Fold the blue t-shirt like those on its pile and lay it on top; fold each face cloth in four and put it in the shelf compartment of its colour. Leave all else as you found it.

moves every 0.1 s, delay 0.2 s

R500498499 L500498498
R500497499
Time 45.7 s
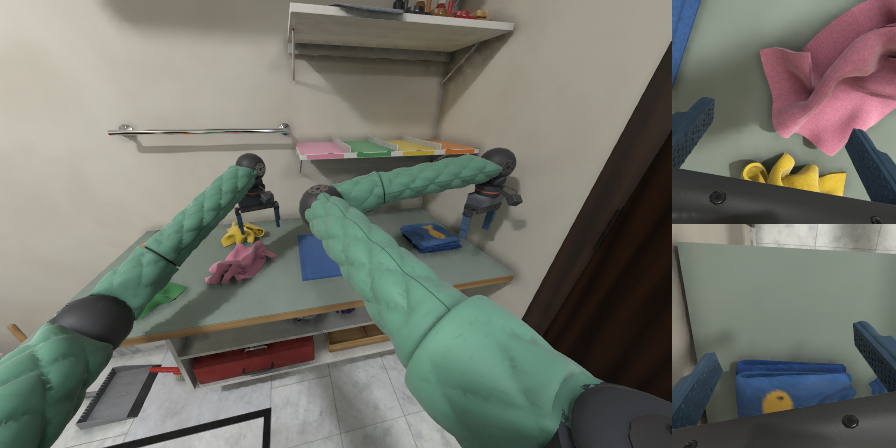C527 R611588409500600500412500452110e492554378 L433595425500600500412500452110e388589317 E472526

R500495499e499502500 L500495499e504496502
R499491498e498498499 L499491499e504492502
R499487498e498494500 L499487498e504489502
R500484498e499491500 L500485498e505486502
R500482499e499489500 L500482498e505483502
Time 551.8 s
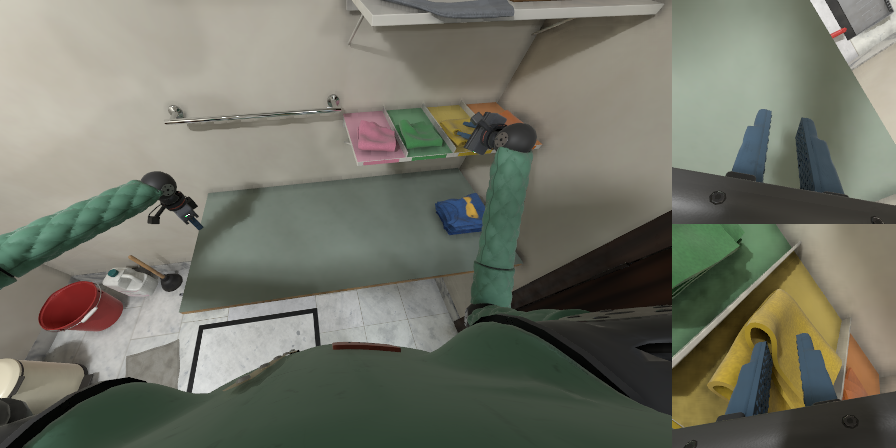C555 R610611430485540590536417543022e610670284 L368679372505600501425503566023e317593258 E491554

R499502505
R499503506
R499502506
R499501507
R500500507
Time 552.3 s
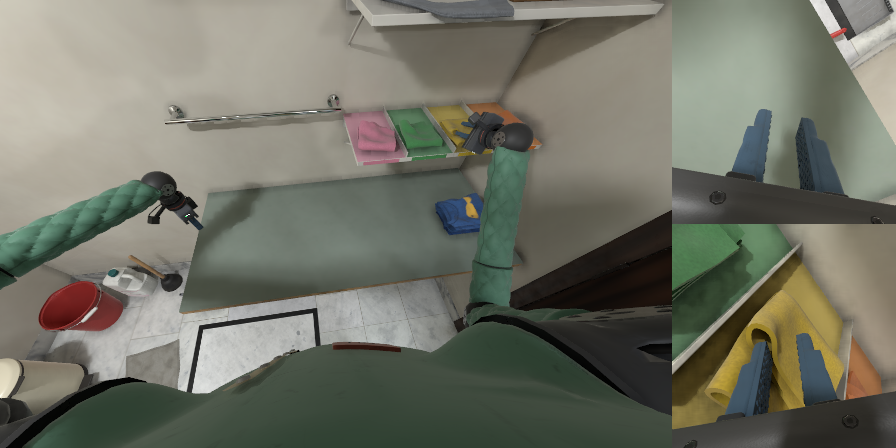C555 R609613432485540590536417543022e609670285 L368679372505600501425503566023e317593258 E491554

R501499504
hold
hold
hold
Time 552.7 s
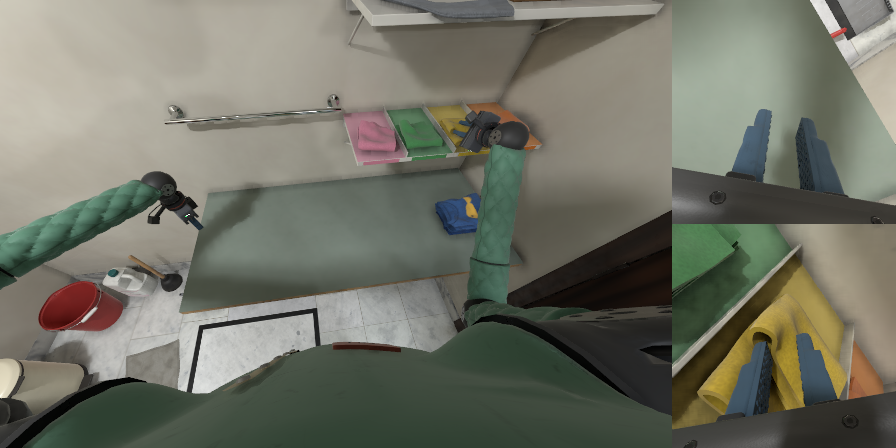C555 R608613435485540590536417543022e608670287 L368679372505600501425503566023e317593258 E491554

hold
R502499499500501501478
hold
R501499499500500500500
hold
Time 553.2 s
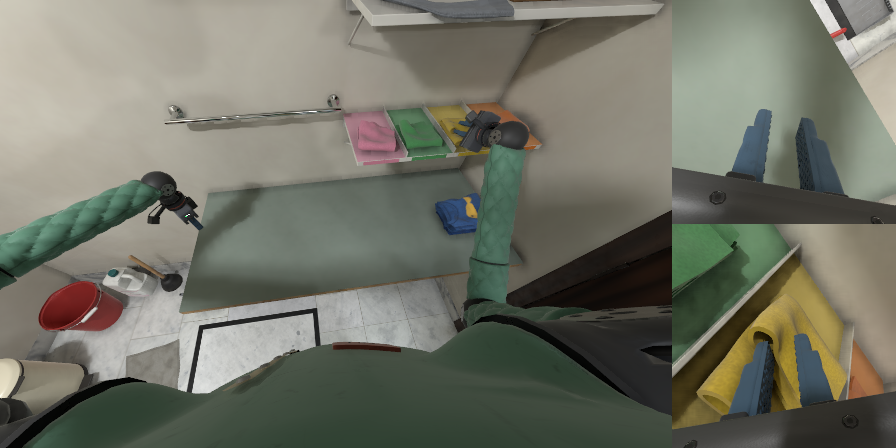C555 R608613435485540590537417543002e607670287 L368679372505600501425503566023e317593258 E491554

hold
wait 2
R502496498
R502493496
R502491493
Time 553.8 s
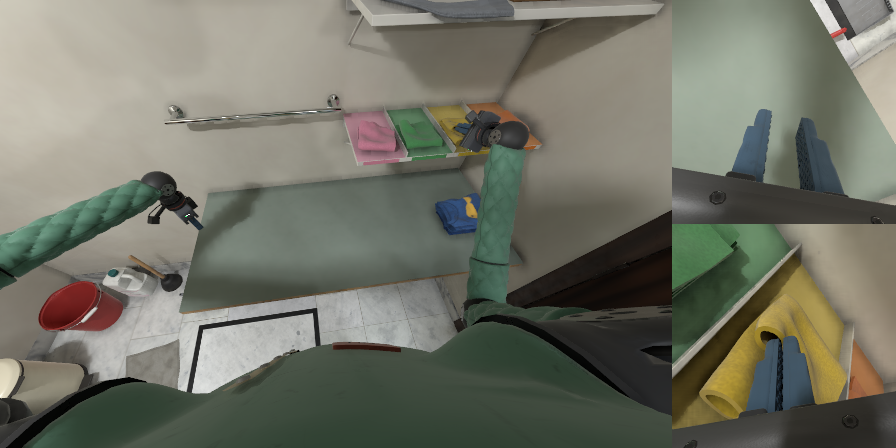C555 R608613434485540590537417543002e608670287 L368679372505600501425503566023e317593258 E491554

R502490491500499499500
R503491489500499498500
R503493487501499498500
R503495486501499498500
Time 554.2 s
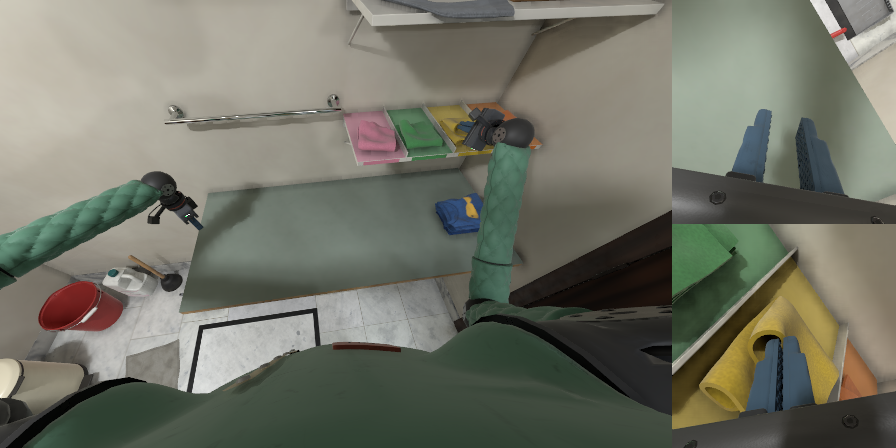C555 R609609431485541590535417543002e610669287 L368679372505600501425503566023e317593258 E491554

R503497487501499498500
R504499488500499498500
R503500489500499498500e507499493
R503500491
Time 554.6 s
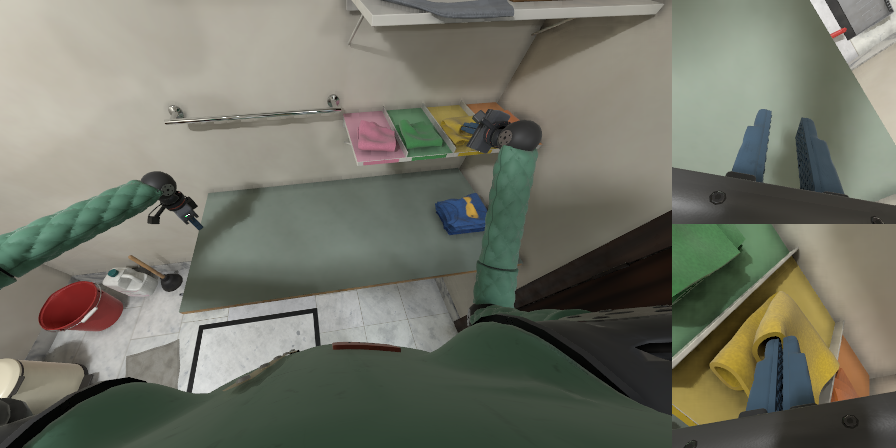C555 R610608426485540590532416543002e612670283 L368679372505600501425503566023e317593258 E491554

R503501494501499499500
R502500496
hold
R501499499
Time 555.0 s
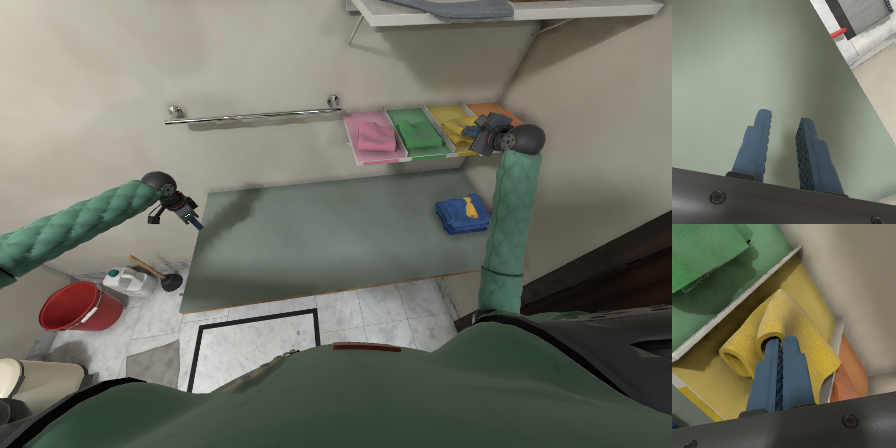C555 R610609424485540590530415543002e613670280 L368679372505600501425503566023e317593258 E491554

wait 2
R499501496500499498500
R497503494500499496500
R497504494501498494500
R497504496501497494500
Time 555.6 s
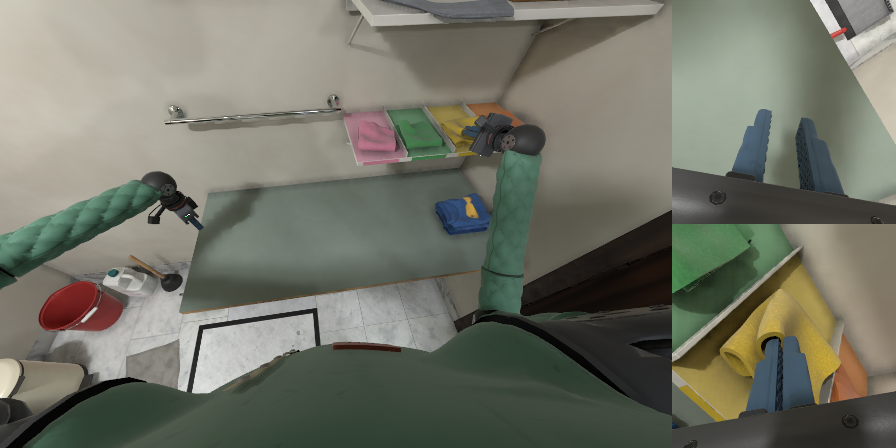C555 R609609423485540590528414543002e614670278 L368679372505600501425503566023e317593258 E491554

hold
R500501499
hold
hold
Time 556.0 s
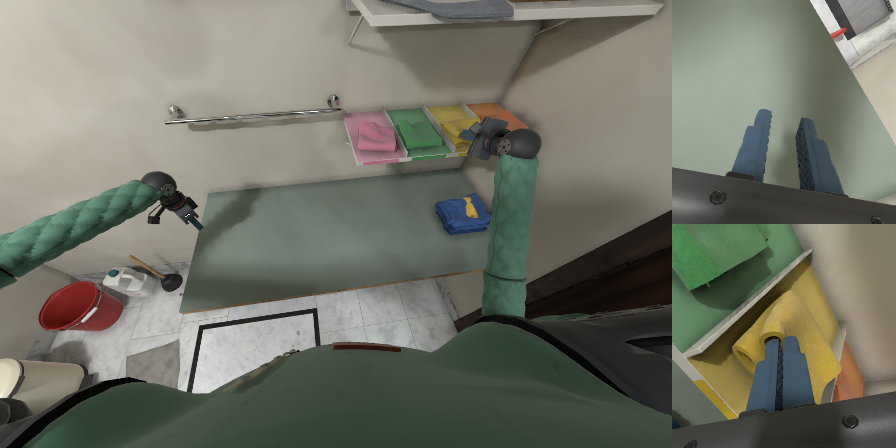C555 R608611422485540590522412543002e616670276 L368679372505600501425503566023e317593258 E491554

R502498499500500500516
hold
R502497496
R501497493
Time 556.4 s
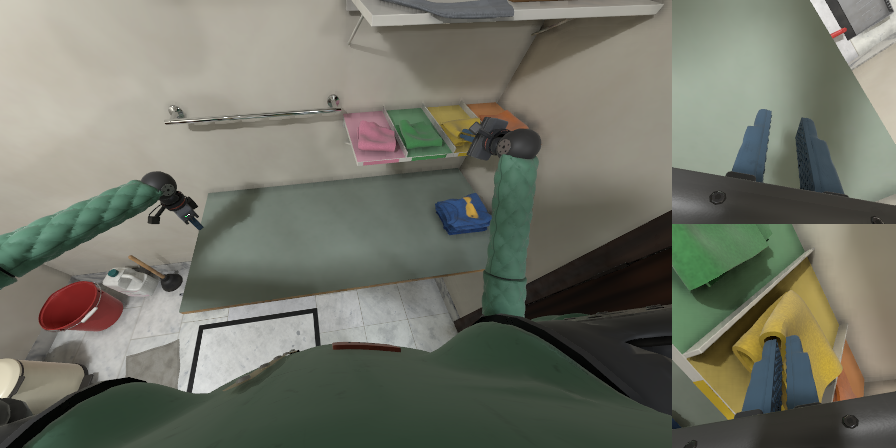C555 R608611422485541590522412543018e616670276 L368679372505600501425503566023e317593258 E491554

R503496489500500499500
R505495485499499498500
R509493482496498495500
R513493480494497493500
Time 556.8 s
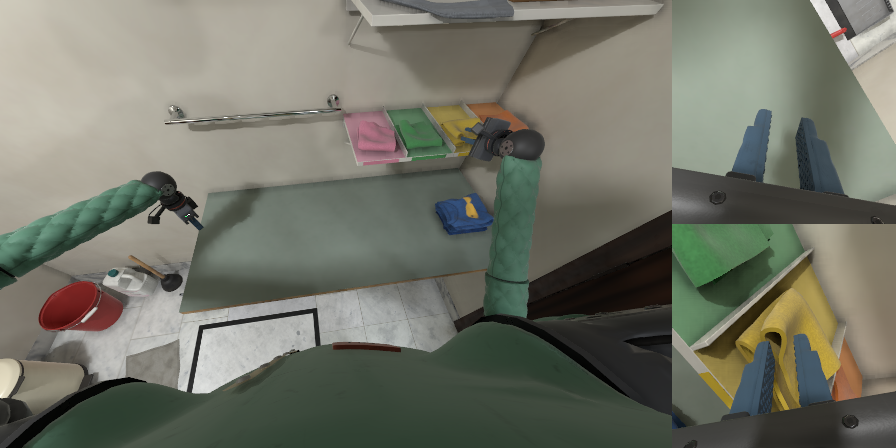C555 R609610419485541590521412543018e616670275 L368679372505600501425503566023e317593258 E491554

R521493481492496492500
R528494484491495491500
R532493488490495491500
R534494491489495491500e544469504
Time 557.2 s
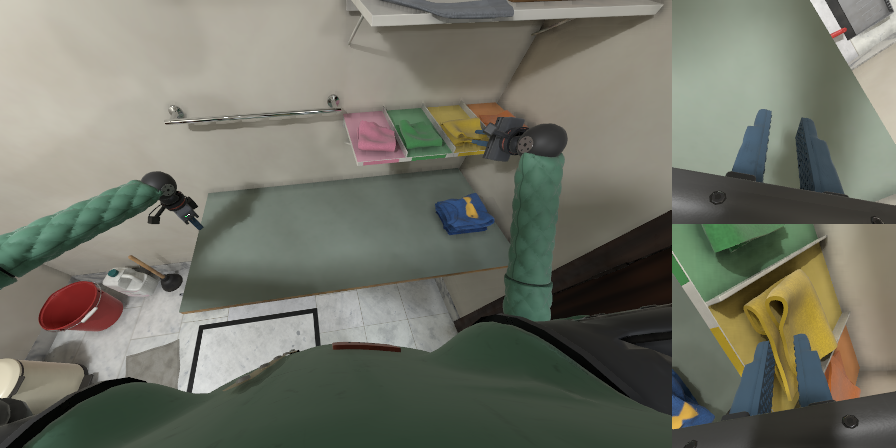C555 R616607411486552584508416553018e631663272 L368679372505600501425503566023e317593258 E491554

R528495494490495492500
R522496496493495493500
R512497497496497496500
R505499498
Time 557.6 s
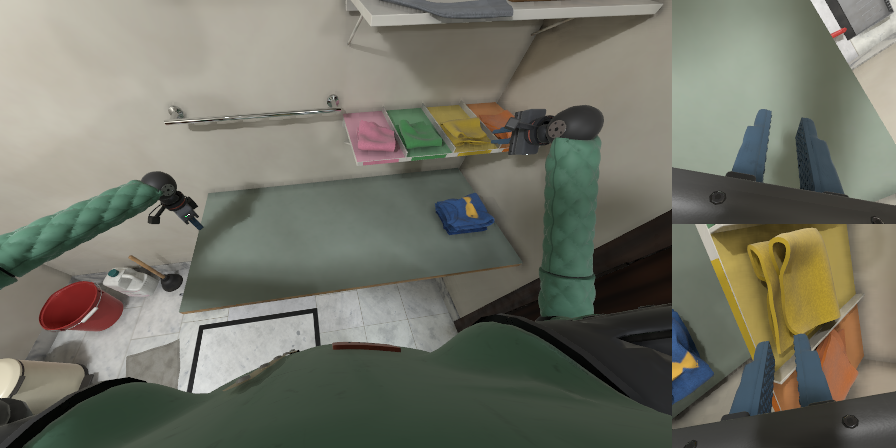C555 R627605409487563576495423563018e643654272 L368679372505600501425503566023e317593258 E491554

hold
hold
hold
hold
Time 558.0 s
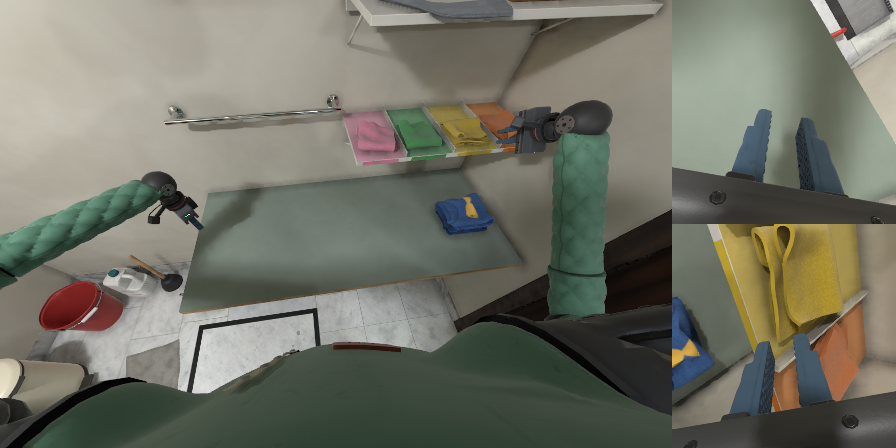C555 R629605409487565575492424565018e647651272 L368679372505600501425503566023e317593258 E491554

R506495507500497497520
R513491517500494493500
R519487526500492490500
R521486529501490489500
R521488530501489488500
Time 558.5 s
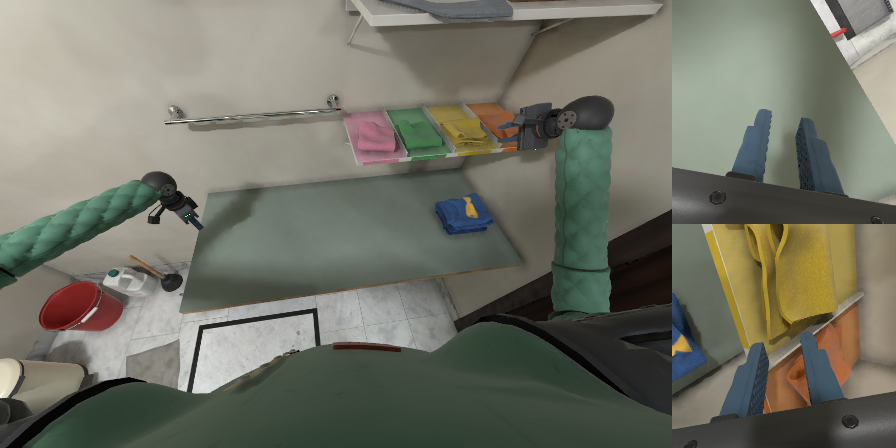C555 R632603414488566574484425564038e652644277 L368679372505600501425503566023e317593258 E491554

R519491529500488487500
R515494527500488487500
R511496525500488488500
R509499525499488488500
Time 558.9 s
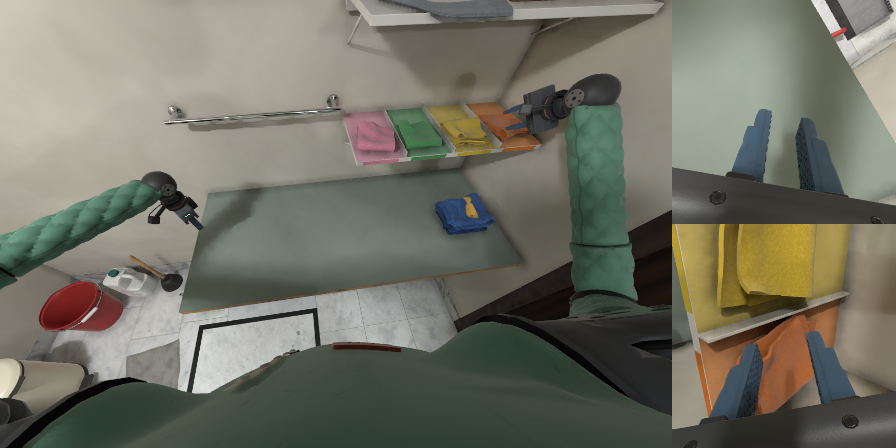C555 R640599427488568572461430560038e660632285 L368679372505600501425503566023e317593258 E491554

R508501526499488488500
R507503525499488488500
R506504524498488488500
R506503522498488488500
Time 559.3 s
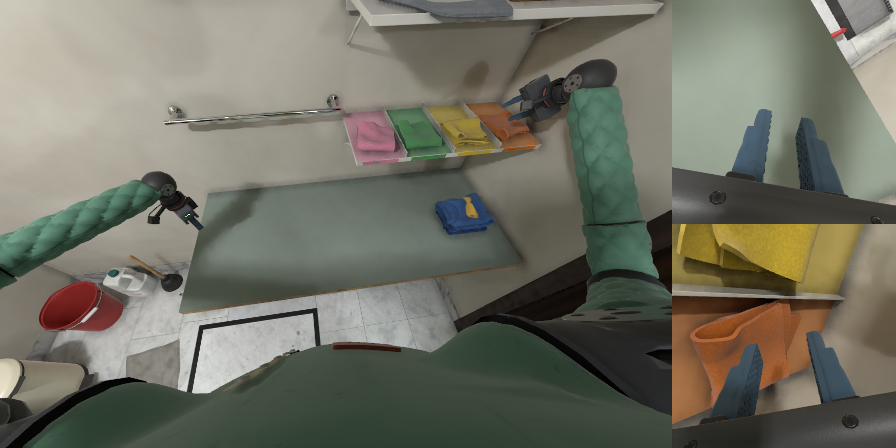C555 R644600438487572569440439552038e664622292 L368679372505600501425503566023e317593258 E491554

R504503521499488488500
R502503519499488488500
R501503518498488488500
R501504517498488488500
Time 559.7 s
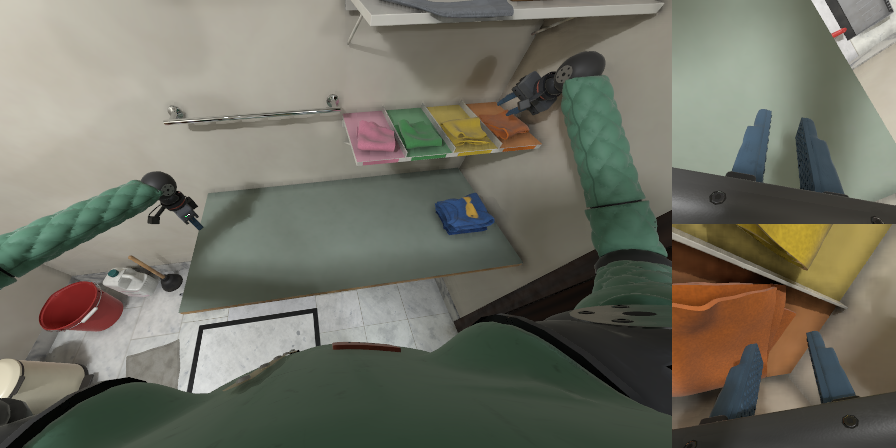C555 R646602447488575565424451542038e665616298 L368679372505600501425503566023e317593258 E491554

R502505518498488488500
R502506517498488489500
R501507517498488489500
R500508516497488488500
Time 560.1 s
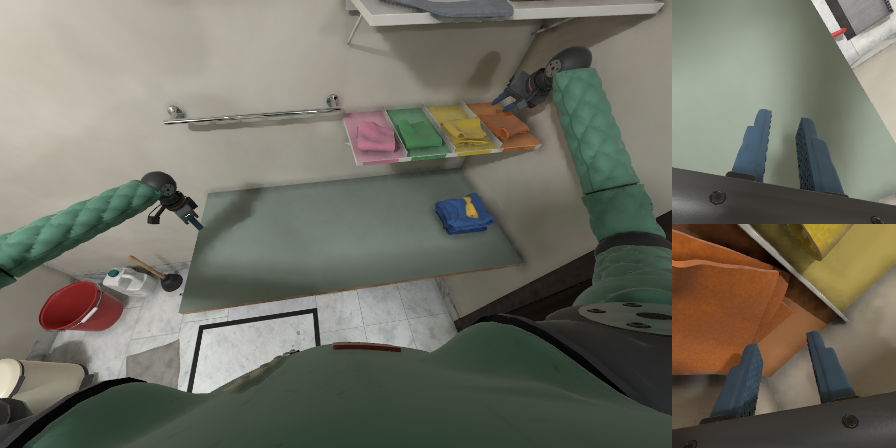C555 R647605456491579560409469527038e664610307 L368679372505600501425503566023e317593258 E491554

R500508515497488488500
R500508513498489490500
R499509510498490491500
R499506508499492492500
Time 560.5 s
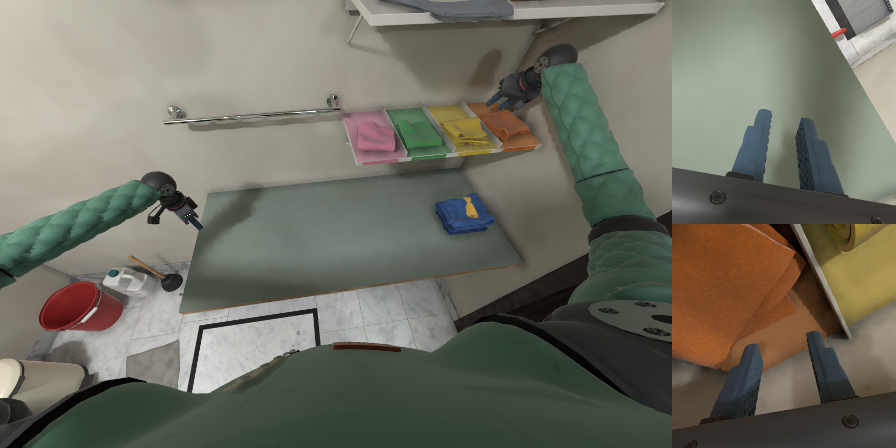C555 R647609463494583555402485511038e661606314 L368679372505600501425503566023e317593257 E491554

R498503505499494494500
R499500502
hold
hold
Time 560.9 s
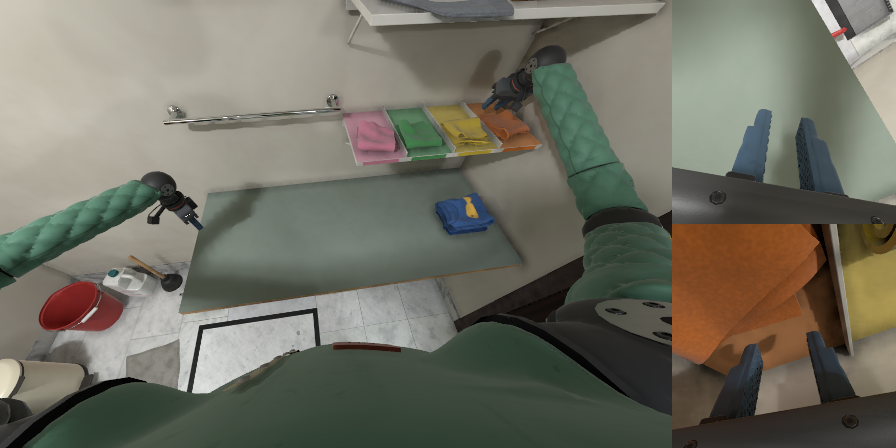C555 R647612467496585553400495501038e660605317 L368679371505600501425503566023e317593257 E491554

hold
hold
R499498498
R498498498
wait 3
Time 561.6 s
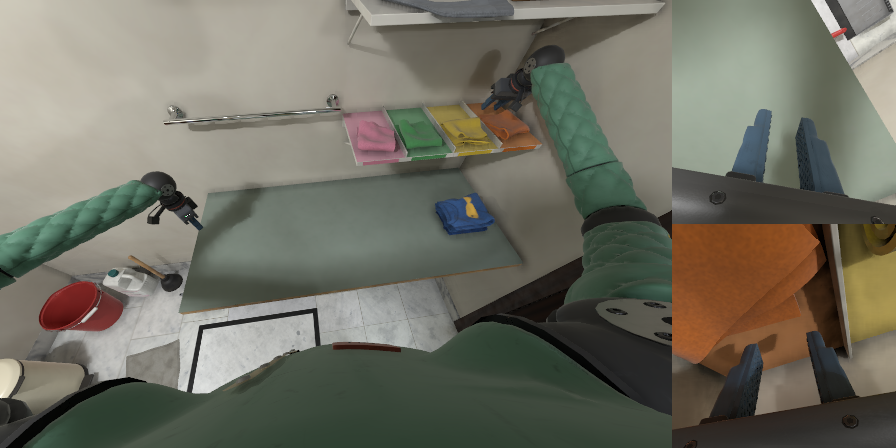C555 R647612467496585553400495501038e660605317 L368679371505600501425503566023e317593257 E491554

R498503500500497497503
R496508502501495494500
R496511502501494493500
R498511501501494494495
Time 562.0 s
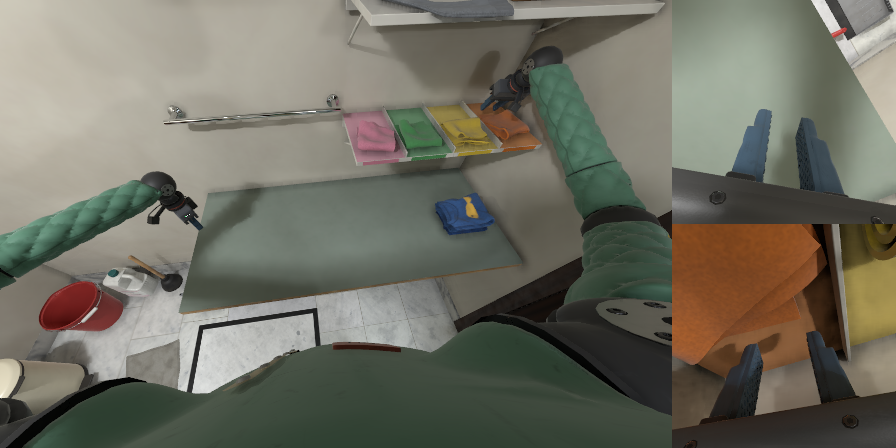C555 R646614467497585553400498498041e660605317 L368679371505600501425503566023e317593257 E491554

R499512500500496496500
R499511499
R499507499
hold
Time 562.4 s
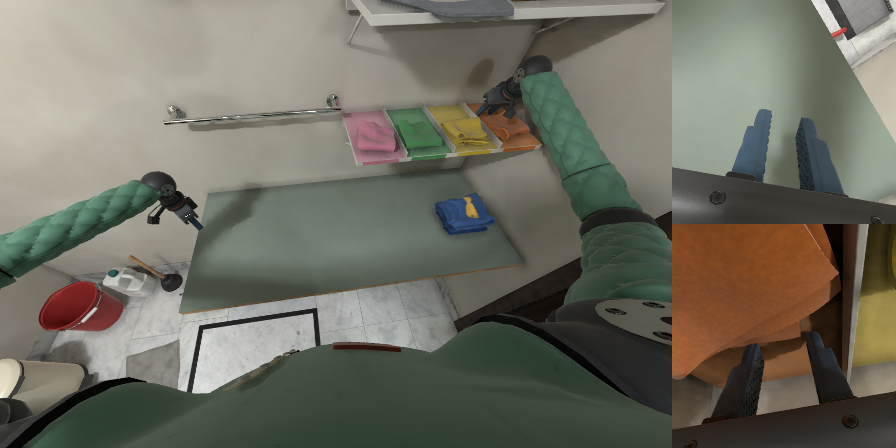C555 R645619468500584554400505491036e659606317 L368679371505600501425503566023e317593257 E491554

hold
hold
hold
hold
R500503498500500501492
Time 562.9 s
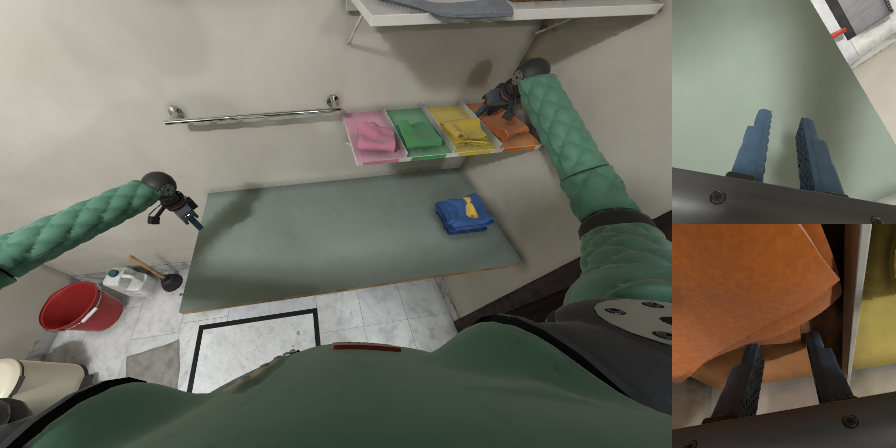C555 R645619469500584554401505491036e660607317 L368679372505600501425503566023e317593258 E491554

R500503497
R500503497499500500500
R499503497499500500492
hold
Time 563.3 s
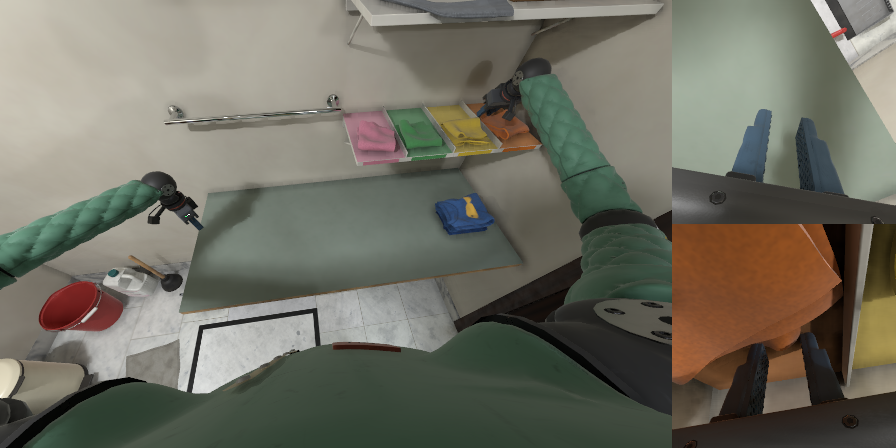C555 R646619468500584554401505491028e660607316 L368679372505600501425503566023e317593258 E491554

R499503498499500501492
hold
R499503499499500501495
hold
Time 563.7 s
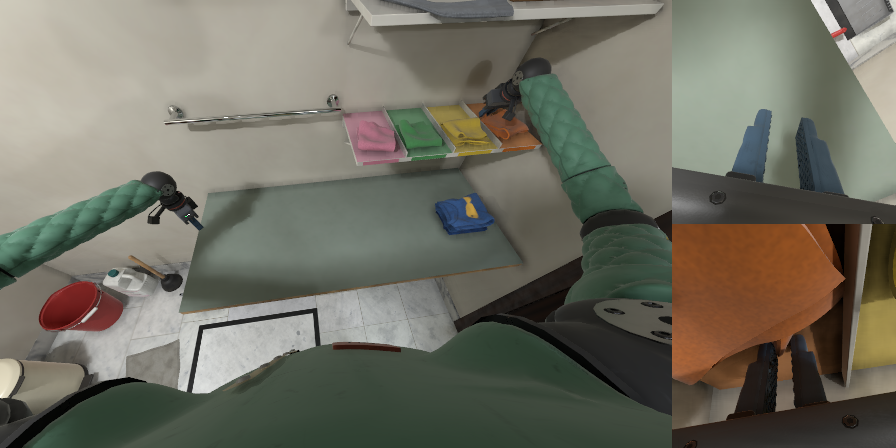C555 R645619468500584554401505491013e660607316 L368679372505600501425503566023e317593258 E491554

R499503499499500501497
hold
hold
hold
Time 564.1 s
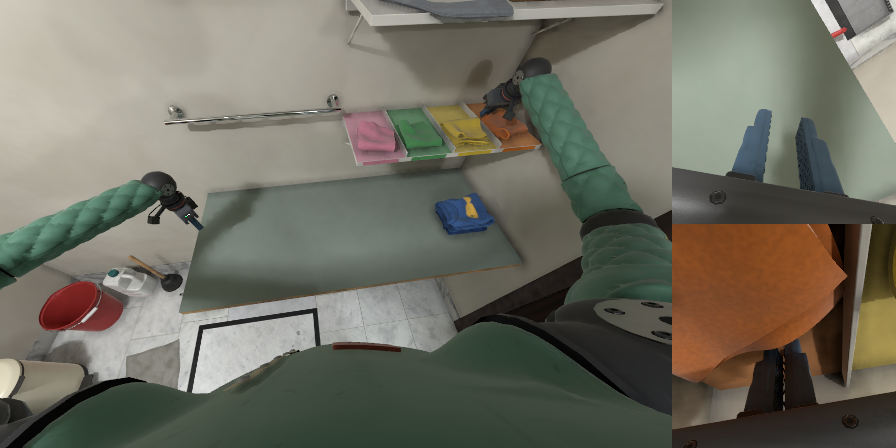C555 R646619468499584554401505491004e660606316 L368679372505600501425503566023e317593258 E491554

R499503499500500500497
R499501499
R500496499500500502500
R500489500502500503500
R501480500504499503500
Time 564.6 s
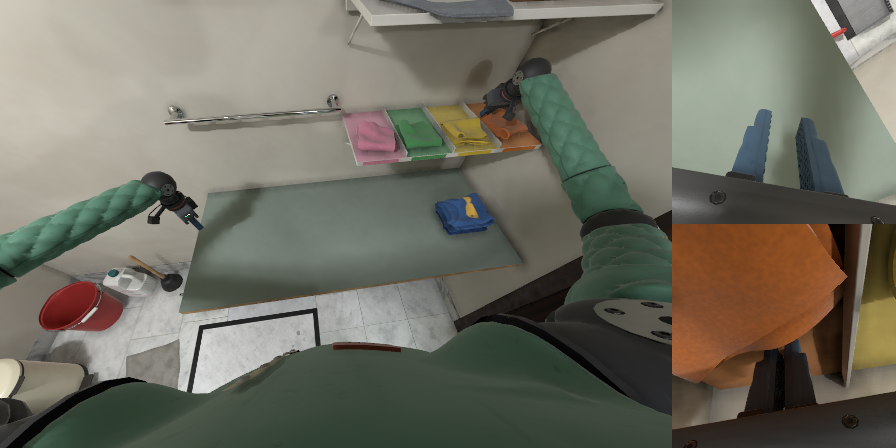C555 R645619468500584554401505491003e660606316 L368679372505600501425503566023e317593258 E491554

R502475499506499503500
R503474497506499503500
R504478495505499503500
R504484495504500502500
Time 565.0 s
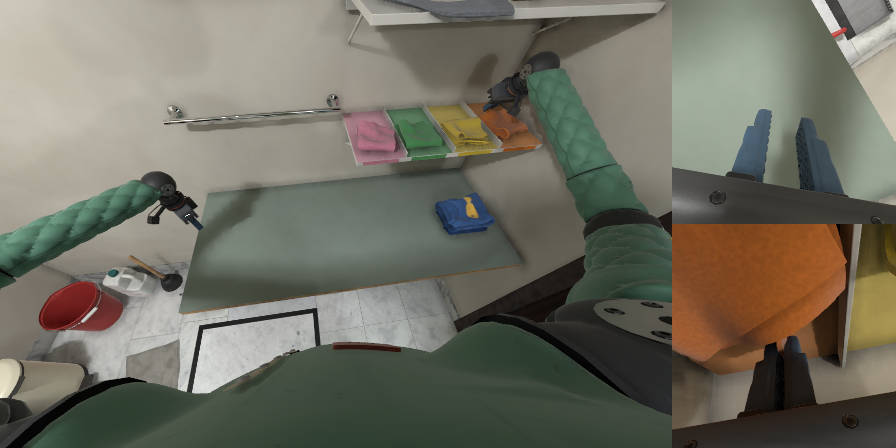C555 R646613468496581558400502490003e661605315 L368679371505600501425503566023e317593257 E491554

R503490496503500502500
R501494498
hold
hold
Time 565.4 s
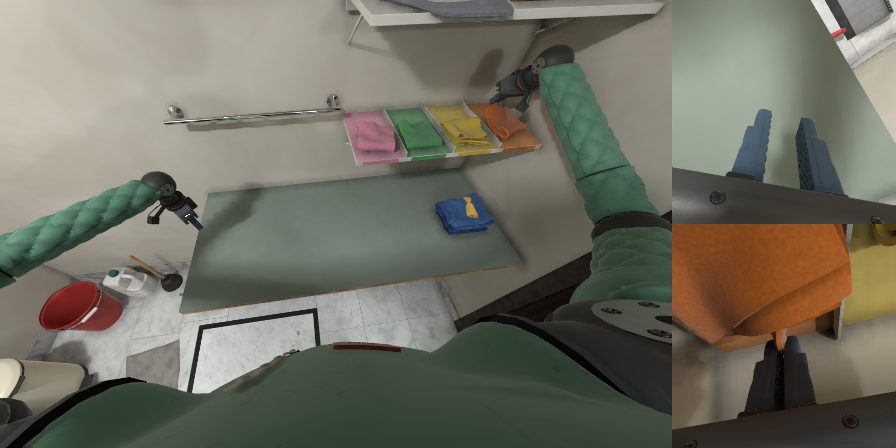C555 R648607467493577563401499490003e663605313 L368679372505600501425503566023e317593257 E491554

R499498498
hold
hold
hold
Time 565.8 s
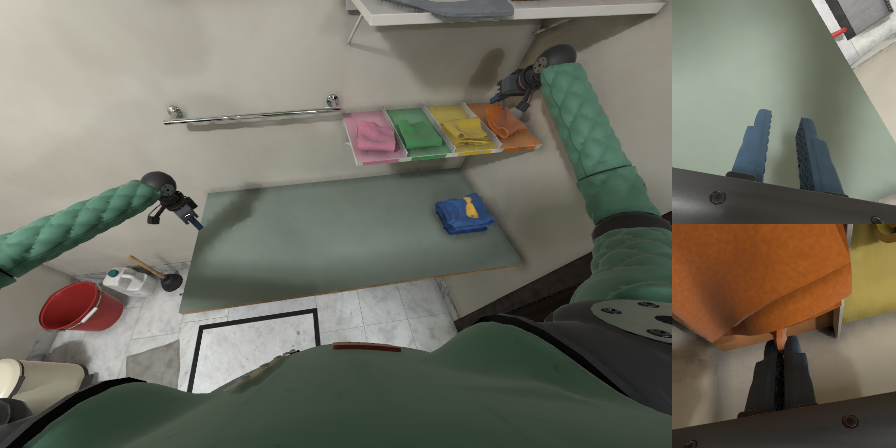C555 R648606467493577563401499490003e663605312 L368679371505600501425503566023e317593257 E491554

hold
Re490507509
Re482517513
Re474525516
Re471527517
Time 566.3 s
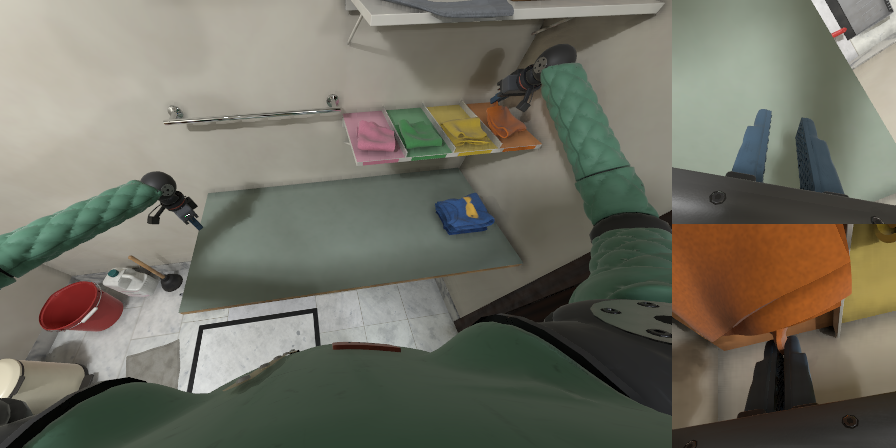C555 R648606467492577563401499489003e663605313 L368679372505600501425503566023e317593257 E491554

Re469526518
Re468524519
Re467522519
Re465521520
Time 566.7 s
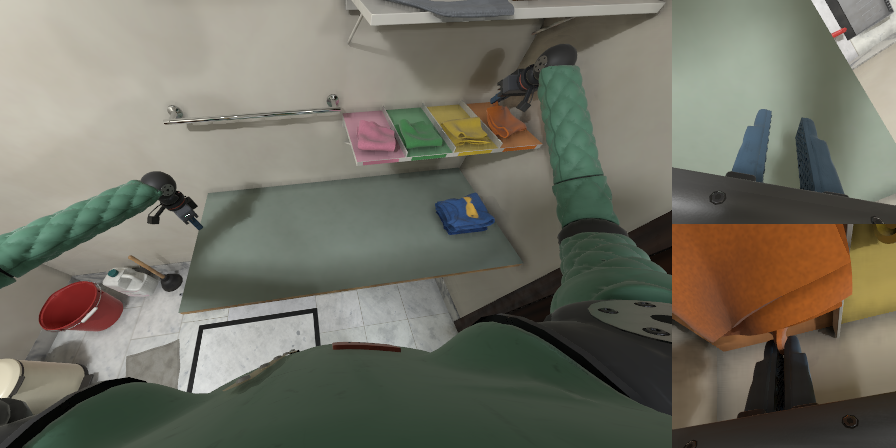C555 R648606467492577563401498489003e654616316 L368679371505600501425503566023e317593257 E491554

Re464519520
Re465516520
Re470512518
hold
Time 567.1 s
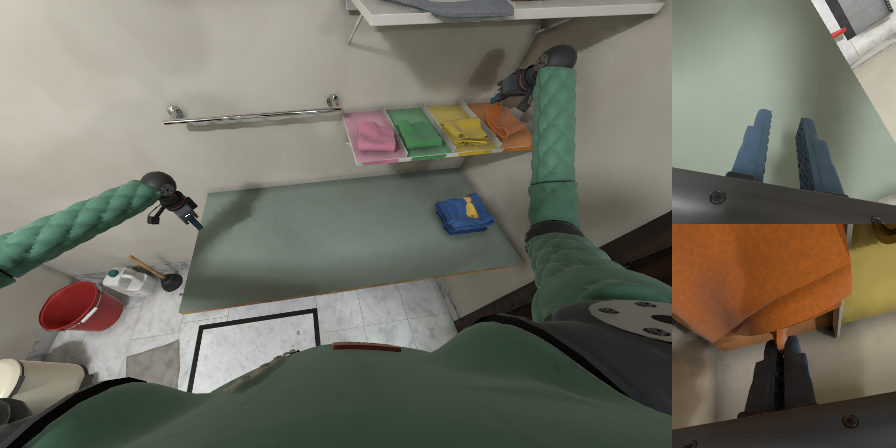C555 R648606467492577563401499489003e638627323 L368679371505600501425503566023e317593257 E491554

hold
hold
hold
hold
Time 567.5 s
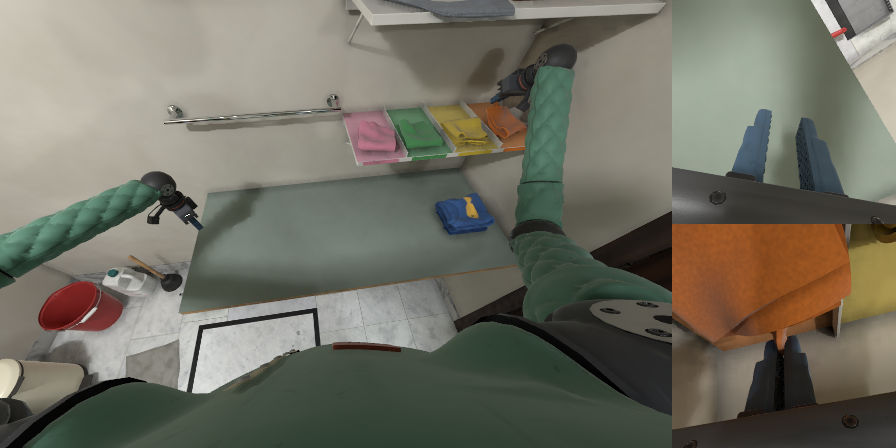C555 R648606467493577563401499490003e635629325 L368679371505600501425503566023e317593257 E491554

R501490497503501500500
R502481494507502501500
R503473489511502502500
R504471485513503503500
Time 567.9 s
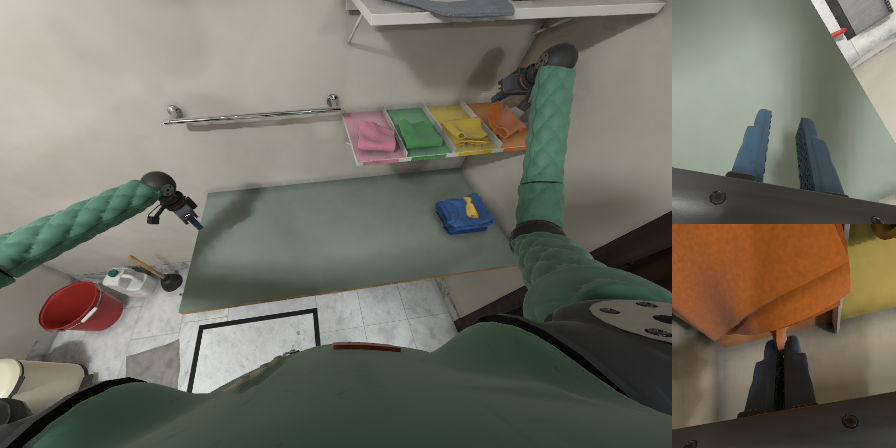C555 R648603466493575566400499491003e635630324 L368679371505600501425503566023e317593257 E491554

R505470482513503504500
R505472480511504505500e492513493
R506474478510504506500
R505475476509504507500
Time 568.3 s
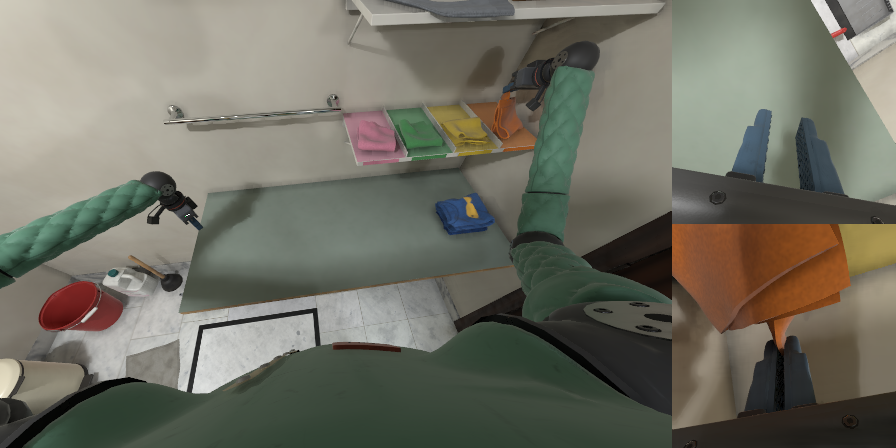C555 R650593460493563577400496494003e635634319 L368679371505600501425503566023e317593257 E491554

R505477474509505507500
R504478472508505507500
R503481470506505508500
R503483469503505510500
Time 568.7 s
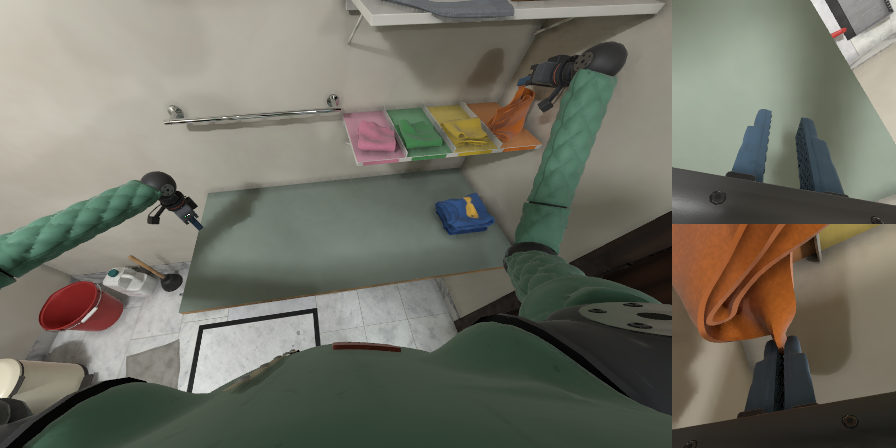C555 R652582449493550586401485500003e632641313 L368679372505600501425503566023e317593257 E491554

R504487468502505511500
R504488467501505511500e488511497
R504490466501506511500
R504492467500506511500
